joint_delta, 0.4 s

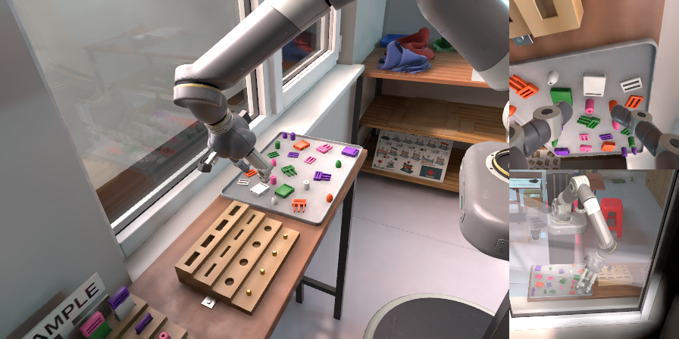R joints -17 40 2 85 -47 85 23, 615 89 81, -13 -40 -91, 95 -31 1, 44, tips 0 -37 176, 30 122 160, 0 30 178, -30 122 160. Torso joints 730. Camera 271 692 552, 40 -72 -56, -90 -44 -8

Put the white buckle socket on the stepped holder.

R502512500492502499498500t500502500i500504497m500502500r500504497
